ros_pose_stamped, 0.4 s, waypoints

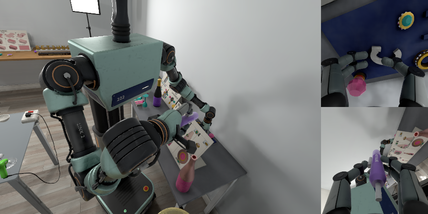R 404 -42 616, -4 94 -34, -3 -34 -94, 27, tips 0 -22 146, 12 21 147, -12 22 147. L 330 553 31, 0 0 -100, -71 71 0, 27, tips 0 23 129, 12 -22 131, -12 -22 131. Base. Camera 538 -363 899, -47 65 -60, 76 65 10
right_pose: {position: {x: 0.4036, y: -0.0418, z: 0.6155}, orientation: {x: -0.819, y: 0.004, z: 0.024, w: 0.573}}
right_gripper: {position: 0.0271}
right_thumb: {thumb_x: 0.0000, thumb_y: -0.0225, thumb_z: 0.1455}
right_index: {index_x: 0.0115, index_y: 0.0213, index_z: 0.1466}
right_middle: {middle_x: -0.0115, middle_y: 0.0221, middle_z: 0.1467}
left_pose: {position: {x: 0.3298, y: 0.5526, z: 0.0311}, orientation: {x: -0.382, y: 0.924, z: 0.000, w: 0.001}}
left_gripper: {position: 0.0274}
left_thumb: {thumb_x: 0.0000, thumb_y: 0.0230, thumb_z: 0.1294}
left_index: {index_x: 0.0115, index_y: -0.0215, index_z: 0.1309}
left_middle: {middle_x: -0.0115, middle_y: -0.0215, middle_z: 0.1309}
base: {forward: 0.0000, left: 0.0000, turn_left: 0.000}

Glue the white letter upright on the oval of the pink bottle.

right_pose: {position: {x: 0.4038, y: -0.0420, z: 0.6155}, orientation: {x: -0.819, y: 0.004, z: 0.024, w: 0.573}}
right_gripper: {position: 0.0127}
right_thumb: {thumb_x: 0.0000, thumb_y: -0.0175, thumb_z: 0.1439}
right_index: {index_x: 0.0115, index_y: 0.0174, index_z: 0.1457}
right_middle: {middle_x: -0.0115, middle_y: 0.0179, middle_z: 0.1457}
left_pose: {position: {x: 0.3296, y: 0.5532, z: 0.0028}, orientation: {x: -0.395, y: 0.919, z: 0.000, w: 0.000}}
left_gripper: {position: 0.0280}
left_thumb: {thumb_x: 0.0000, thumb_y: 0.0233, thumb_z: 0.1296}
left_index: {index_x: 0.0115, index_y: -0.0214, index_z: 0.1310}
left_middle: {middle_x: -0.0115, middle_y: -0.0223, middle_z: 0.1302}
base: {forward: 0.0000, left: -0.0001, turn_left: -0.001}
